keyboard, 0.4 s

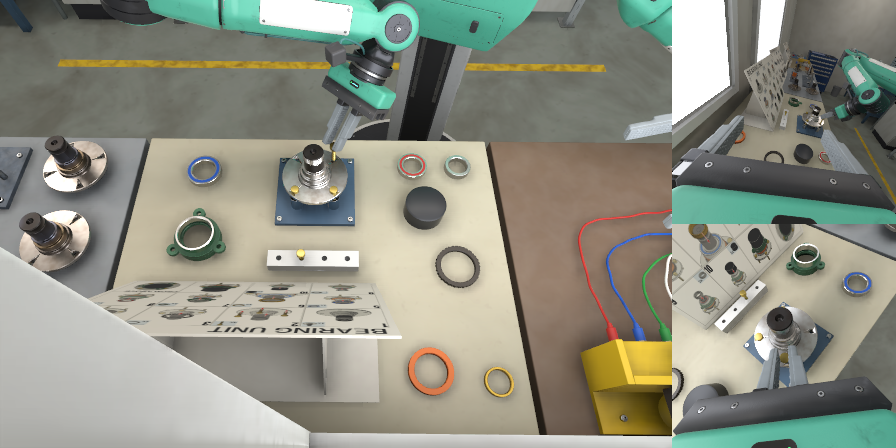R -1 602 476, -42 78 -46, -74 0 67, 13. L 373 411 280, -97 24 -7, -8 -3 100, 110. Camera 717, 0 89 46, 100 0 0

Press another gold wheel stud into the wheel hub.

R> f4 w1 x7
